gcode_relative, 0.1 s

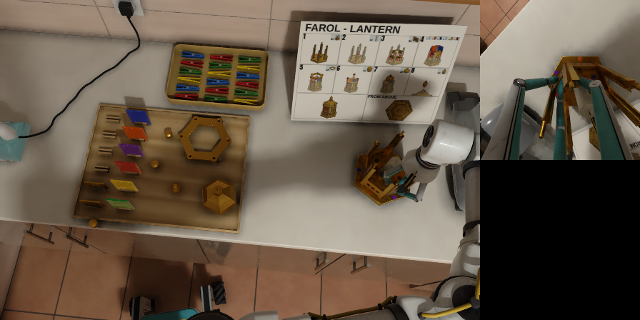R 327 -730 964, -3 -1 -100, 99 14 -3, 0, tips 0 -9 199, 4 3 199, -4 3 199. Base. Camera 63 -264 2041, 36 -6 -93, -16 -99 0

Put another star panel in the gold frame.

G91 G1 X0.0 Y0.4 Z-2.6 A0.0 B0.0 C0.0 S9.0
